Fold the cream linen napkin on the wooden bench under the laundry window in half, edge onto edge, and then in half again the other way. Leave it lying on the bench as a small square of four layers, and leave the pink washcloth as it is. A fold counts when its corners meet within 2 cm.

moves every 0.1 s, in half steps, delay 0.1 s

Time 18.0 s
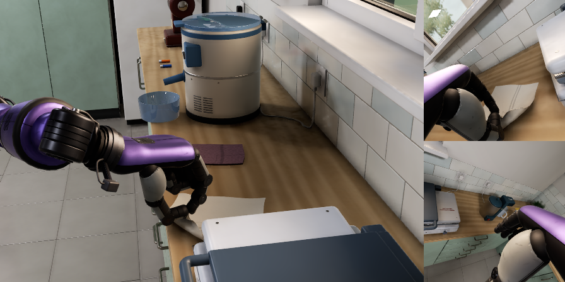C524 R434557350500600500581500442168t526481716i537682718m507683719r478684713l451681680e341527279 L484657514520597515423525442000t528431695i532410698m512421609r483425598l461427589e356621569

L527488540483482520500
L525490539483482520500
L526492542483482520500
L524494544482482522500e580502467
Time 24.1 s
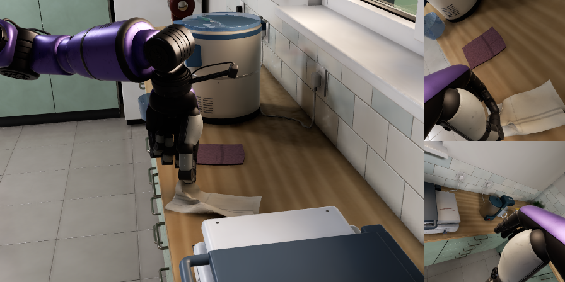C524 R434557350500600500581500442168t526481716i537682718m507683719r478684713l451681680e341527279 L481658545502590457505457410000t527431695i532410698m512421609r483425598l461427589e369587599

L481524526500496500500e511456524
L478526524500496500500e509476513
L482522522500496500500e508494503
L487514513
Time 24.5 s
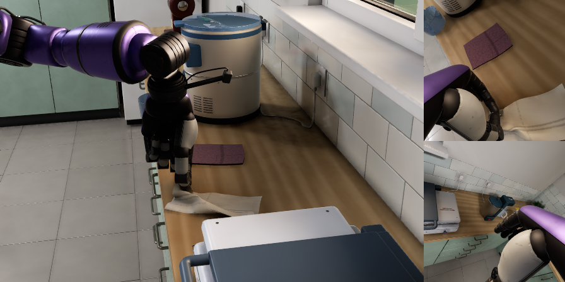C524 R434557350500600500581500442168t526481716i537682718m507683719r478684713l451681680e341527279 L477663550504590456508456411000t527431695i532410698m512421609r483425598l461427589e364582603

hold
hold
hold
L492502502500500500500
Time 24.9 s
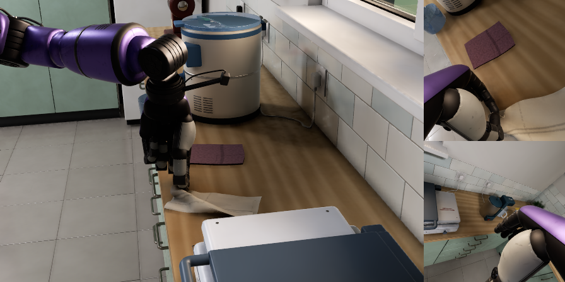C524 R434557350500600500581500442168t526481716i537682718m507683719r478684713l451681680e341527279 L477664551504590456508456410000t527431695i532410698m512421609r483425598l461427589e363582603

L488506504
L488506504
hold
hold
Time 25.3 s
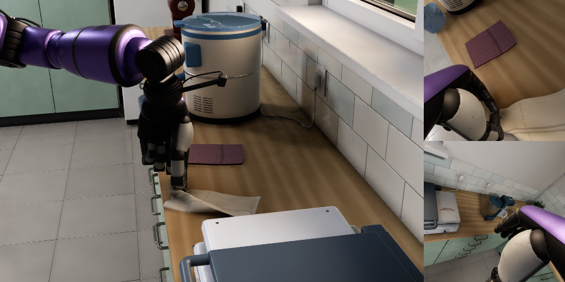C524 R434557350500600500581500442168t526481716i537682718m507683719r478684713l451681680e341527279 L475665551504590456508456411000t527431695i532410698m512421609r483425598l461427589e361583603

hold
hold
hold
Lt504486493i503514491m500500502r499500501l501501501
L499498502t503501499i500497497m500499506r500504505l501500504
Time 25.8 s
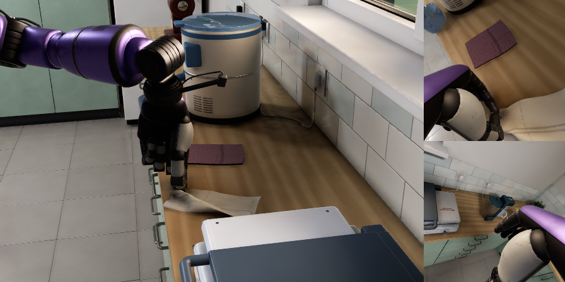C524 R434557350500600500581500442168t526481716i537682718m507683719r478684713l451681680e341527279 L475665551504590456508456410000t528431695i533410698m512421610r482425599l462427590e362583603

L498498503t502516501i497480500m499502515r500501509l502505509
Lt501524504i496472502m499503516r500502510l501503507
L496498502t500520503i497478501m500502511r500501506
L496498502i498487500m500501505r500500503l500500503
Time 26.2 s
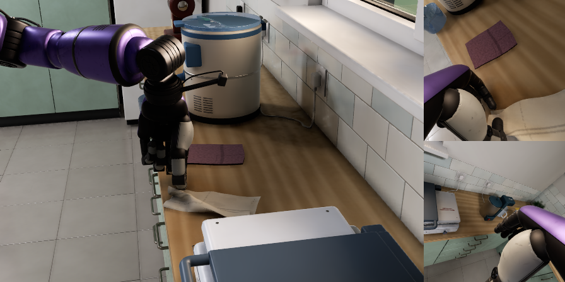C524 R434557350500600500581500442168t526481716i537682718m507683719r478684713l451681680e341527279 L475664552504590457508456410021t529453698i530386697m511424627r483428609l462431598e362582603

L497502505i499492500m500500503r500500504
Lt500500499i499494501l501500503
L497502505t500499498i499494501r500500503l501500503
Lr500501503l501500503
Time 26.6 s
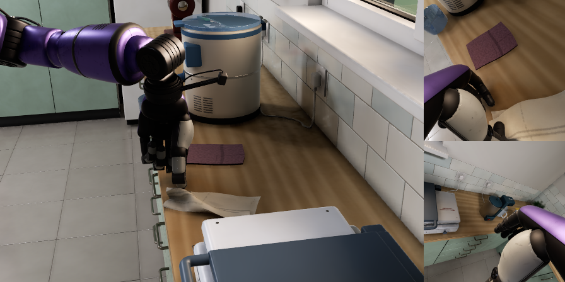C524 R434557350500600500581500442168t526481716i537682718m507683719r478684713l451681680e341527279 L475664552504590457508457410026t529455697i529381697m511424630r483428613l462431602e362582603

L495502504i499496502
L495502504l501501502
Li499497502
L497498505
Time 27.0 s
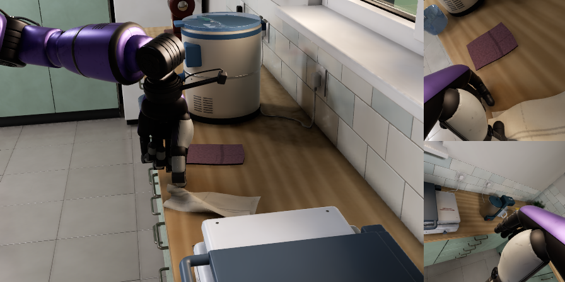C524 R434557350500600500581500442168t526481716i537682718m507683719r478684713l451681680e341527279 L475664553504590457508457410026t529455696i529380697m511424630r483429616l463432605e361582603

L497476505i499498502
L496454502
L498452499501508498500i500502499
L499464497504516498500i501503498e535474508
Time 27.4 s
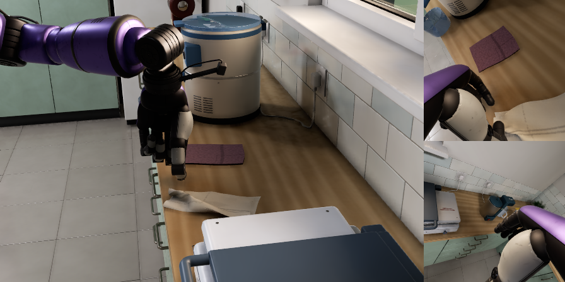C524 R434557350500600500581500442168t526481716i537682718m507683719r478684713l451681680e341527279 L475656553504590457506457410027t529455696i528378699m511424630r483429616l463432605e361581604

L498476499505524496500e530468512
L502480501506532494500i500502500
L501482503507536493500i500501500
L499482502507534493500
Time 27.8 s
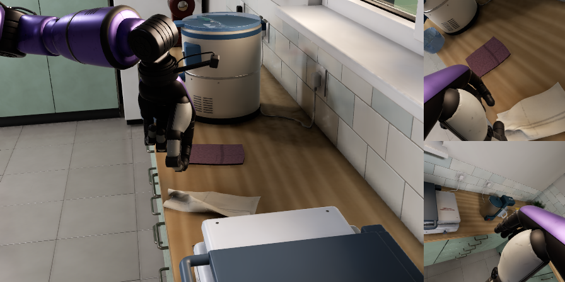C524 R434557350500600500581500442168t526481716i537682718m507683719r478684713l451681680e341527279 L476652554498592461484461409026t529455696i529381698m511424630r483429616l463432605e359576607

L499482502507532493500
L501484503507532493500
L502486504507534493500
L501486506506532490500e506494502
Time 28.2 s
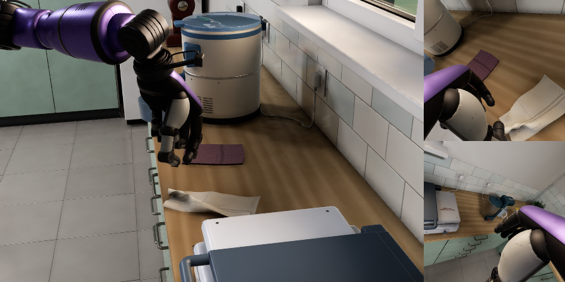C524 R434557350500600500581500442168t526481716i537682718m507683719r478684713l451681680e341527279 L476649555493595468459468415026t529455696i529381698m511424630r483429616l463432605e356572609

L501486506506532490500e498518492
L500488507506532490500e495532485
L502488508505532492500e496536483
L503490507505532492500e497536482
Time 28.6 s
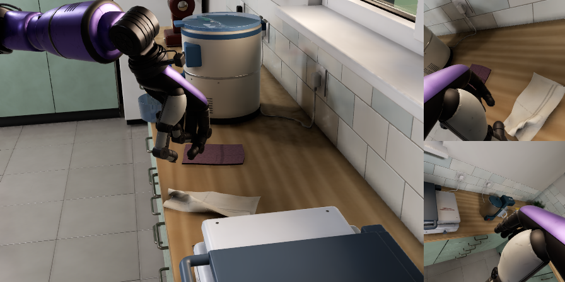C524 R434557350500600500581500442168t526481716i537682718m507683719r478684713l451681680e341527279 L477646556491596475437475427026t529455696i529381698m511424630r483429616l463432605e349577607

L504490509508532491500e499532483
L504492509508532491500e498518492
L503492511506532490500e496518491
L501492513506532490500e494524487
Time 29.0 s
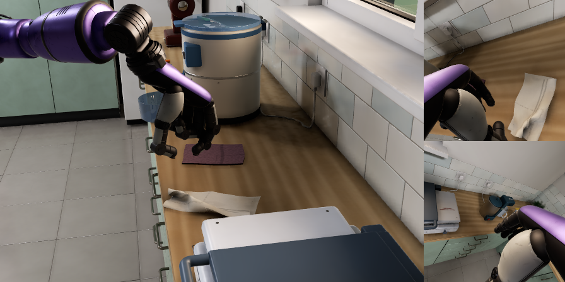C524 R434557350500600500581500442168t526481716i537682718m507683719r478684713l451681680e341527279 L478645559491598484418483445026t529455696i529381698m511424630r483429616l463432605e343582605

L501494513506532490500e495516490
L503494514506532490500e497518489
L505494515506532490500e500524486
L502498515505532492500e500514493
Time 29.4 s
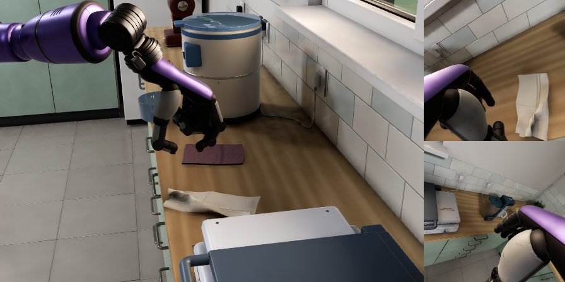C524 R434557350500600500581500442168t526481716i537682718m507683719r478684713l451681680e341527279 L480643562493599492406491467026t529455696i529381698m511424630r483429616l463432605e336585603

L504498517505532492500e502498501
L503496518506530490500e502506497
L503498518506530490500e503520488
L503500518505530492500e507514493
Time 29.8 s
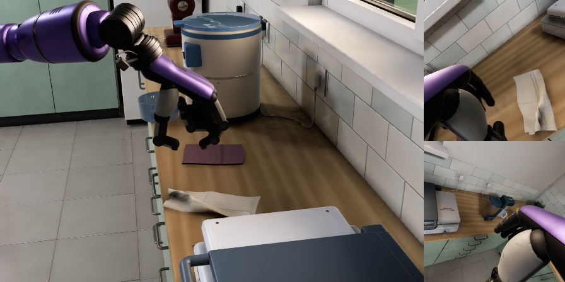C524 R434557350500600500581500442168t526481716i537682718m507683719r478684713l451681680e341527279 L481643566497600499400497492026t529455696i529381698m511424630r483429616l463432605e331586602

L501500513503518492500e514502500
Le521502501
L496500502
hold
